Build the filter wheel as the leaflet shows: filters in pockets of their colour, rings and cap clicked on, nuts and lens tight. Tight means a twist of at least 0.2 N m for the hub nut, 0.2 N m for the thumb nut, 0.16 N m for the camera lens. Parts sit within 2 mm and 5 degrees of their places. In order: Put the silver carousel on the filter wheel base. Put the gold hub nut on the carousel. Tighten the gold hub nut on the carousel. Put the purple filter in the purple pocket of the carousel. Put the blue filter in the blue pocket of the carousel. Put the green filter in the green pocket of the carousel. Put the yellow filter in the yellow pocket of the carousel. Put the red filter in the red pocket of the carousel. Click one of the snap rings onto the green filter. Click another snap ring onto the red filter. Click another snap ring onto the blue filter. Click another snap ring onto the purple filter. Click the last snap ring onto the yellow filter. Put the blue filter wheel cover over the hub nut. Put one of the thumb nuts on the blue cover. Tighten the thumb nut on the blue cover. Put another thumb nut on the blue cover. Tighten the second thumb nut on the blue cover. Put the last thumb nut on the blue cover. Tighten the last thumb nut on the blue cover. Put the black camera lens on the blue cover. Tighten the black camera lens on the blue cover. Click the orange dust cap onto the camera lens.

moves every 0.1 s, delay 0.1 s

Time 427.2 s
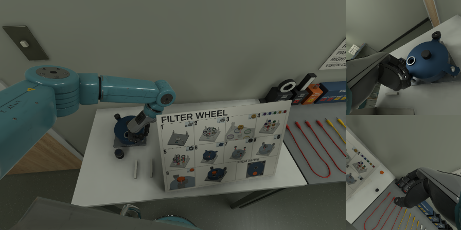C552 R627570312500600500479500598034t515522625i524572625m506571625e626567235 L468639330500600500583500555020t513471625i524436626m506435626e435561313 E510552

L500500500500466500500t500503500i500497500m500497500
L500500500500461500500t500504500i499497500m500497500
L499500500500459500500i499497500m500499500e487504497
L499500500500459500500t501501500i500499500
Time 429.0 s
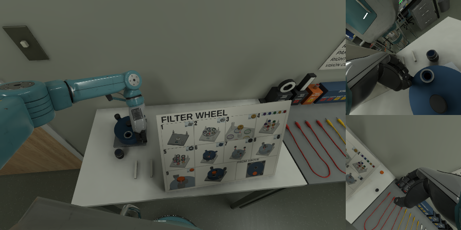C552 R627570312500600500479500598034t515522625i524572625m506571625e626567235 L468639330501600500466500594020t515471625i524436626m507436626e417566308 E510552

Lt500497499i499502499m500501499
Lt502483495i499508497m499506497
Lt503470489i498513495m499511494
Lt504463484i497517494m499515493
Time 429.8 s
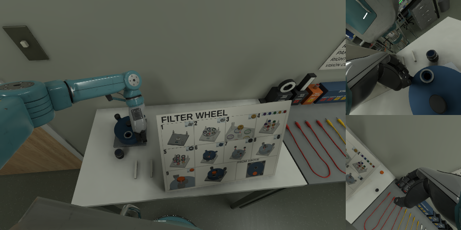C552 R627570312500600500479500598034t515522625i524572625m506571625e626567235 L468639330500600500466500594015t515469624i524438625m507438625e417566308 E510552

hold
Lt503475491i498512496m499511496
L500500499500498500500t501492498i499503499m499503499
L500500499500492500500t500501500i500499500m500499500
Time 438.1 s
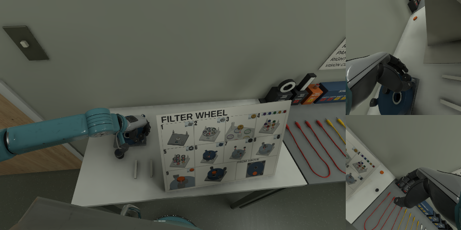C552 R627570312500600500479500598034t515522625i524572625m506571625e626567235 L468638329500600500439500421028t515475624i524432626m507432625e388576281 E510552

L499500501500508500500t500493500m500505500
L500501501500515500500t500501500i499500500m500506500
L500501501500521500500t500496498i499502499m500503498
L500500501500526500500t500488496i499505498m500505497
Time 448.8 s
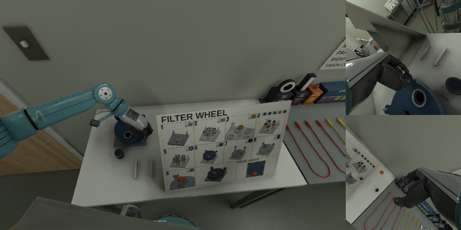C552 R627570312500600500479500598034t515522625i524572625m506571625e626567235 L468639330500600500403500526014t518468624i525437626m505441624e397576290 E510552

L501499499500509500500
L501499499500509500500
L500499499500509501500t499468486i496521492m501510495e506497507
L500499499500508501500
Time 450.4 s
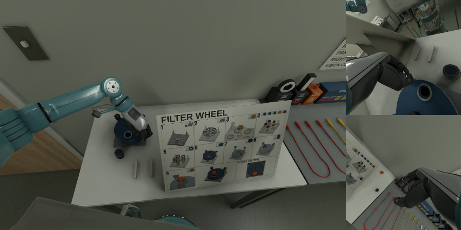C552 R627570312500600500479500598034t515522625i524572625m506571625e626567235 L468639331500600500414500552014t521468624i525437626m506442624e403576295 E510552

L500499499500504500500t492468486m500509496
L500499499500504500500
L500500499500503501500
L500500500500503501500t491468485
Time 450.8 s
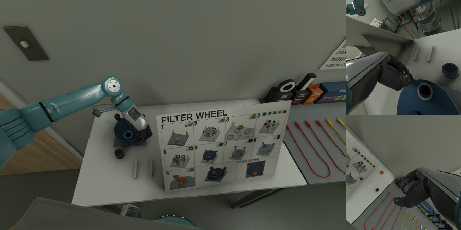C552 R627570312500600500479500598034t515522625i524572625m506571625e626567235 L468639330500600500417500555014t520468624i525437626m506441624e404576296 E510552

L500499500500504500500
hold
L500500500500502500500
hold
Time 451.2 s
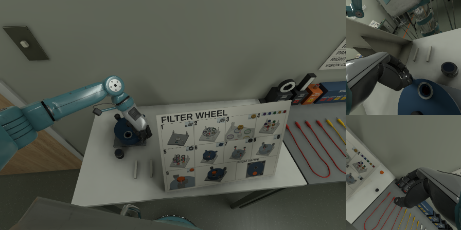C552 R627570312500600500479500598034t515522625i524572625m506571625e626567235 L468639330500600500418500558015t518468624i525437626m506441625e405576296 E510552

hold
L500500500501504500500
L500499500501508500500
L500500500500509500500t491468485i496520492
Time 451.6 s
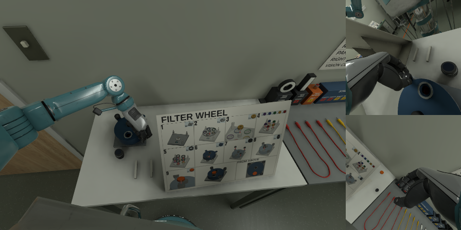C552 R627570312500600500479500598034t515522625i524572625m506571625e626567235 L468639331500600500420500559015t518468624i525437626m506441625e405576297 E510552

L500500499499509501500t497470486i496521491
L498499501500506501500t514480492i496520493m499512494
L497499503501504500500t513489496i497516494
L496499504501503500500t512489496
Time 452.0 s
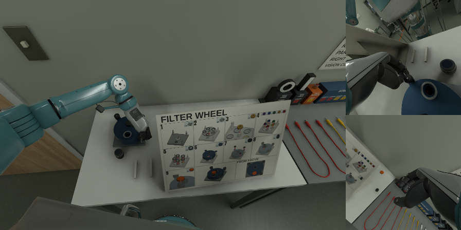C552 R626570312500600500479500598034t515522625i524572625m506571625e626567236 L469639330500600499427500568000t506448615i523444624m507443624e408576299 E510552

L496500503500502501500t511488495i497515494m497516493
L497500503500502501500t510489496i498513495m497515493
L497499503501503500500t509492497m498515493
L497499504501505500500t509494499i498510497m501513494
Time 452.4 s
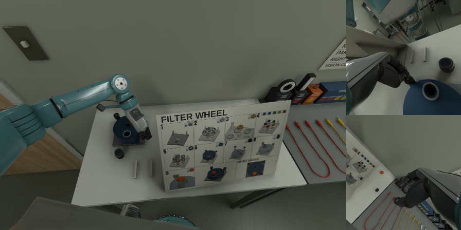C552 R626570312500600500479500598034t515522625i524572625m506571625e626567236 L469639330500600499430500572000t508447617i523447624m504442626e409576299 E510552

L497500503500506501500t508498500i498508497m501512494
L497500503500504501500t507501502i498506498m500510496
Lt507504503i499505498m499509496
Lt506507504i499504499m499507497
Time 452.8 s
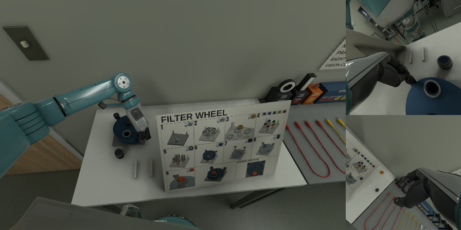C552 R626570312500600500479500598034t515522625i524572625m506571625e626567235 L469638330500600500436500576000t510447618i524446625m507442626e411576300 E510552

Lt506509504i499503499
Lt505511505i499502500m500506498
L496499502t505512505m499505498
L495497502i500501500
L495494502i500502500
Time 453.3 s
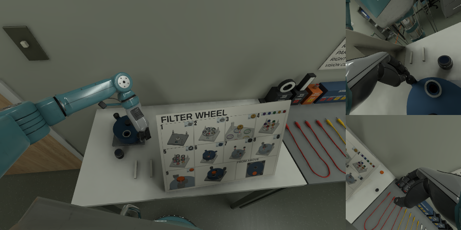C552 R626570312500600500479500598034t515522625i524572625m506571625e626567235 L469638330500600500436500577000t510449619i524446626m507442627e411576300 E510552

L496492502i500502499
L496491501t505509504
L498491501i500499499m500501499
L500494500t501504501i500497500m500498500
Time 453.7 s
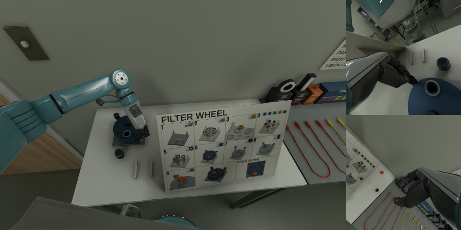C552 R627570312500600500479500598034t515522625i524572625m506571625e626567235 L468634330500600500436500576000t515459624i524448625m506446625e410574300 E510552

hold
hold
Lt500501500
Lt500502500i500498500m500499500
L500500500500497500500t500507500i500493500m500493500
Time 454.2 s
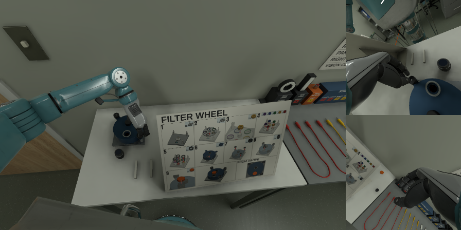C552 R627570312500600500479500598034t515522625i524572625m506571625e626567235 L468633330500600500435500576003t515462624i524445625m506444625e409574301 E510552

L499500500500493500500t500512500i500487500m500488500
L497500501500487500500t500515500i500485500m500485500
L496501501500482499500t500511500
L497501500500480499500
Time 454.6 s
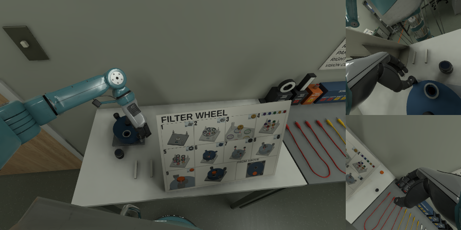C552 R627570312500600500479500598034t515522625i524572625m506571625e626567235 L467633331500600500425500567029t515475624i524431625m506431625e407574299 E510552

L497500500500480500500
L498500500500484500500
L498500500500489500500
L499502500
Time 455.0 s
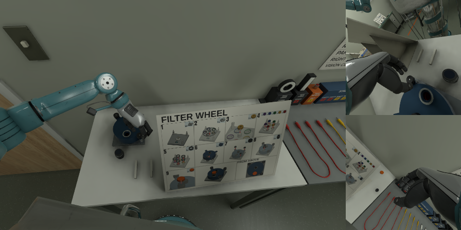C552 R627570312500600500479500598034t515522625i524572625m506571625e626567235 L466634331500600500411500545036t515479624i524428625m506428625e400574294 E510552

L499505500500498500500
L500508500
L500510500
L500510500
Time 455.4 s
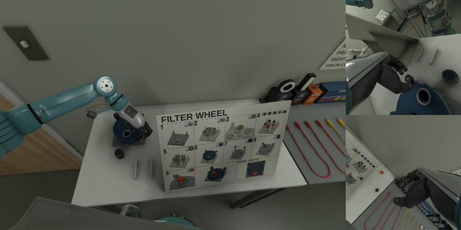C552 R627570312500600500479500598034t515522625i524572625m506571625e626567235 L466636331500600500409500542036t515479624i524428625m506428625e399575293 E510552

L500507500
L500504500
hold
hold
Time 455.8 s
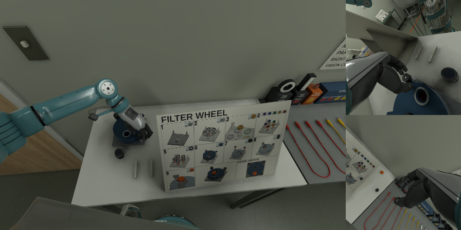C552 R627570312500600500479500598034t515522625i524572625m506571625e626567235 L466639331500600500409500542036t515479624i524428625m506428625e400576293 E510552

Lt500499500m500501500
L501500501t500495500i500504500m500505500
hold
Li500504500m500505500
Lt500496500i500504500m500505500
Li500504500m500505500
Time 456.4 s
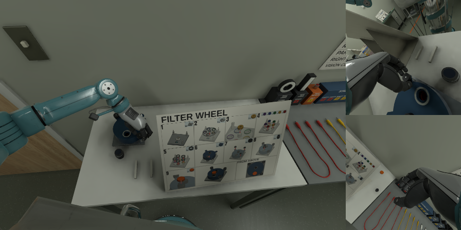C552 R627570312500600500479500598034t515522625i524572625m506571625e626567235 L466639331500600500409500542027t515474624i524431625m506432625e400576293 E510552

Lt500496500i500504500m500505500
Lt500496500i500504500m500505500
Lt500501500i500504500m500505500
L500500500500502500500i500504500m501500500
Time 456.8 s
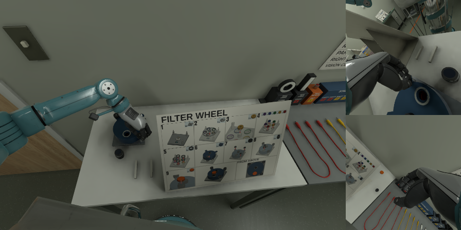C552 R627570312500600500479500598034t515522625i524572625m506571625e626567235 L466639331500600500409500542020t515472625i524436625m506438626e400576293 E510552

L500500500500506500500t500492498i499503499m500503498
L499500500500508500500t502477493i499508497m500509495
L499500501500508500500t503467487i498514494m499515492
L500500500500508500500t502475491i498512496m499512495
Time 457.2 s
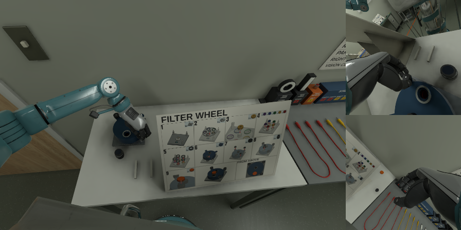C552 R626570312500600500479500598034t515522625i524572625m506571625e626567235 L466639331500600500413500550017t516470624i524437625m506439625e402576294 E510552

L500500500500508500500t501478492i498511496
L500500500500508500500t501475491i497513496m499512495
L500500500500508500500t501471489i498515495m500513494
L500500500500508500500t501468486i497517494m500515493
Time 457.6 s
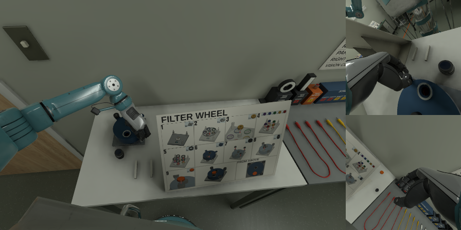C552 R626570312500600500479500598034t515522625i524572625m506571625e626567235 L466639331500600500420500559016t518469624i524437625m505440625e404576296 E510552

L500500500500508500500t500469486
L500500499500507500500i497517493m499514493
L500500499500505500500t498469486
L500500499500504501500
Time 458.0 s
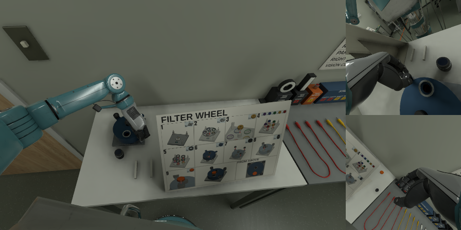C552 R626570312500600500479500598034t515522625i524572625m506571625e626567235 L466639331501600500426500567015t520469624i523437625m506441624e407576297 E510552

L500500500500503501500
L500500500500503500500t496469486
L500500499500503500500
L500500499500503500500
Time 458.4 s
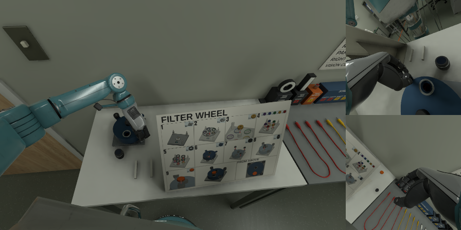C552 R627570312500600500479500598034t515522625i524572625m506571625e626567235 L466639331500600500429500570015t520468624i524437625m505441624e408576298 E510552

L500500500500503500500
L500500500500503500500t494469486
L500500500500504500500
L500500500500504500500
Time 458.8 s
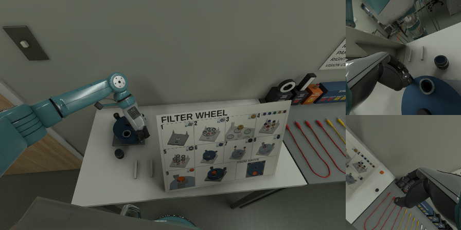C552 R627570312500600500479500598034t515522625i524572625m506571625e626567235 L466639331500600500431500573015t520468624i524436625m505441624e409576299 E510552

L500500499500503500500
L500499499500503500500t499471487m500511495
L500499499500504500500
hold
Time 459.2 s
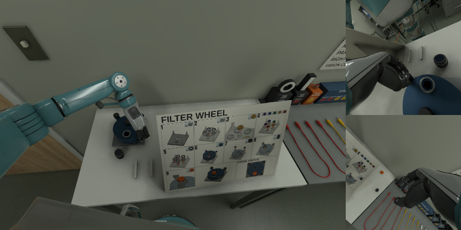C552 R627570312500600500479500598034t515522625i524572625m506571625e626567235 L467639331500600500435500576014t513468624i524436625m505442624e410576299 E510552

L500500499500503500500
L500500499500504500500
L500499499500504500500
L498499499500505501500t512472488i497519494m500511495
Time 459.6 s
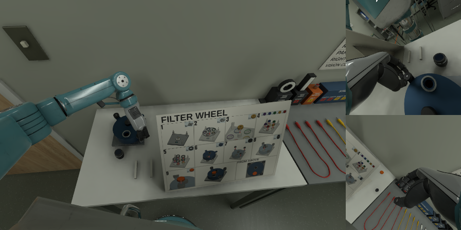C552 R626570312500600500479500598034t515522625i524572625m506571625e626567235 L467639331501600500438501578001t505458620i524438625m505447622e411576300 E510552

L497500500500506500500t513479491
L496500502500505500500t511486494
Lt510485494i498516494m500514494
Li498517494m500514493
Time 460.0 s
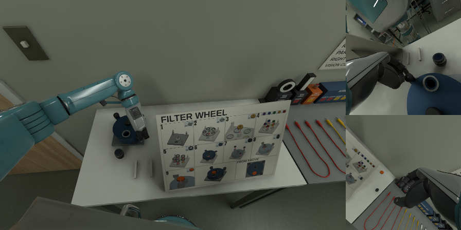C552 R626570312500600500479500598034t515522625i524572625m506571625e626567235 L467638331501600499444501583000t508450617i523441625m505445624e413576301 E510552

L496501502501500501500t510485493i497518493m500516492
Lt509487494i496517494
Lt508491497i497513495m500514493
Lt509494498i498511496m504512494
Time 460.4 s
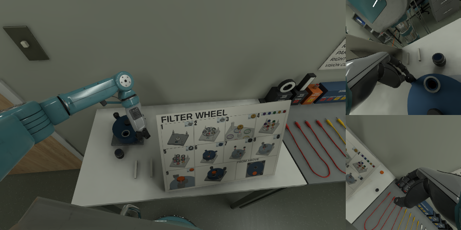C552 R626570312500600500479500598034t515522625i524572625m506571625e626567236 L468639331501600500444501583000t508449618i524444625m501444625e413576301 E510552

L496500504t508495499i498510497m504511495
L495498504t507498500i498509497m501510495e498495502
L495495503t506501501i498508497m500509496e496494502
L496492503t506503502i498506498m500508497
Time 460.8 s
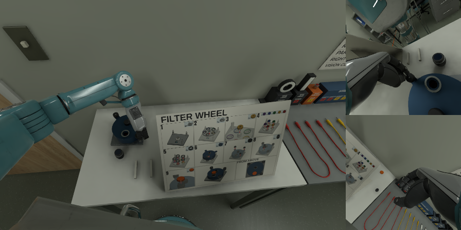C552 R626570312500600500479500598034t515522625i524572625m506571625e626567235 L467638331500600500444501583000t511450619i525443626m506444626e413576301 E510552

L497489502t505505503i498505499m500506498
L497489502t503506503i499504499m500505498
L499493501t501510504i500498501m500498500
hold
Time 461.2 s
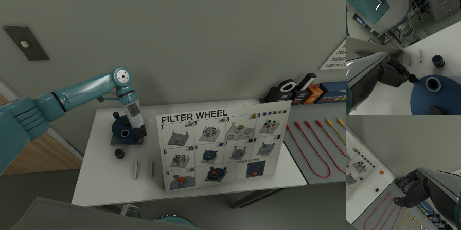C552 R627570312500600500479500598034t515522625i524572625m506571625e626567235 L467634331500600500444500583000t514454622i523446625m506447626e411574302 E510552

hold
hold
hold
L499500500500497500500t500504500i500496500m500496500
L498499499500494500500t500510500i500491500m500491500
